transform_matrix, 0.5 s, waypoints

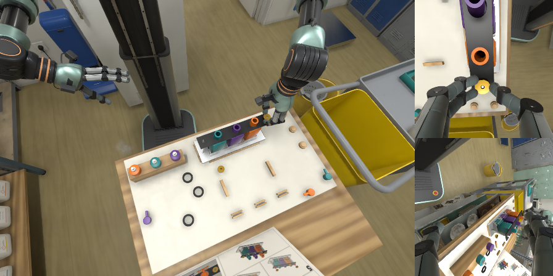R 188 -76 196, -3 76 -65, 1 65 76, 126, tips 0 -75 146, 12 74 147, -12 74 147. L 321 407 148, 0 0 -100, -99 -11 0, 17, tips 0 17 145, 12 -17 147, -12 -17 146. Base. Camera 590 126 692, -37 11 -92, 17 98 5
right matrix: -0.999 0.009 -0.033 0.188 -0.019 0.653 0.757 -0.076 0.029 0.757 -0.653 0.196; gripper: 0.126; thumb: 0.000 -0.075 0.146; index: 0.012 0.074 0.147; middle: -0.012 0.074 0.147
left matrix: 0.105 -0.994 -0.001 0.321 -0.994 -0.105 0.002 0.407 -0.002 0.001 -1.000 0.148; gripper: 0.017; thumb: 0.000 0.017 0.145; index: 0.012 -0.017 0.147; middle: -0.012 -0.017 0.146
base: 0.000 0.000 0.000

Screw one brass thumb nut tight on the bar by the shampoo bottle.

right matrix: -0.999 0.010 -0.033 0.188 -0.019 0.653 0.757 -0.076 0.029 0.757 -0.653 0.196
left matrix: -0.868 -0.496 0.000 0.322 -0.496 0.868 0.000 0.409 0.000 0.000 -1.000 0.147; gripper: 0.002; thumb: 0.000 0.007 0.141; index: 0.012 -0.007 0.144; middle: -0.012 -0.010 0.144
